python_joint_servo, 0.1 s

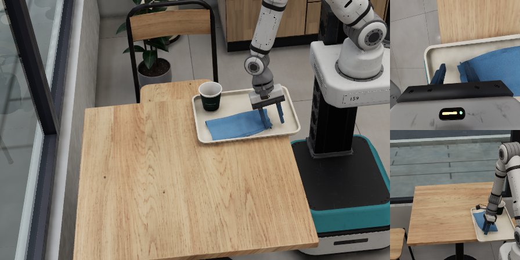R joints 78 34 132 39 30 -114, 203 -323 27, 27 22 -94, 2 -97 -22, 46. Torso joints 441. Camera 1754 -642 1421, -74 2 -67, 8 99 -6
arm.servo_j([1.355, 0.586, 2.302, 0.682, 0.524, -1.983])
arm.gripper.move(0.046)
torso.move(0.441)

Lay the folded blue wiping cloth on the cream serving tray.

arm.servo_j([1.361, 0.602, 2.278, 0.658, 0.543, -1.959])
arm.gripper.move(0.047)
